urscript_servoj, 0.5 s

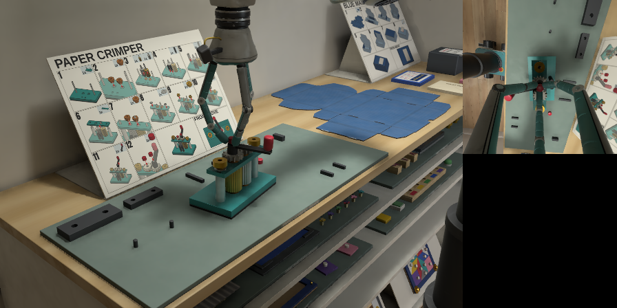R joints 65 19 -85 114 67 -95 113, 444 67 138, 0 2 -100, 94 -35 -1, 11, tips 0 -12 199, 10 7 199, -11 5 199. Torso joints 502. Base. Camera -152 692 485, 63 -66 -40, -72 -69 -1
servoj([1.1320, 0.3247, -1.4865, 1.9812, 1.1609, -1.6630, 1.9702])
rq_move(239)
set_thumb([0.000, -0.012, 0.199])
set_index([0.010, 0.007, 0.199])
set_middle([-0.011, 0.005, 0.199])
set_torso([0.502])
set_base([0.000, 0.000, 0.0000])

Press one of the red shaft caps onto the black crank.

servoj([1.1288, 0.3235, -1.4894, 1.9750, 1.1560, -1.6587, 1.9664])
rq_move(255)
set_thumb([0.000, -0.007, 0.198])
set_index([0.003, 0.003, 0.197])
set_middle([0.000, 0.000, 0.195])
set_base([0.000, 0.000, -0.0001])
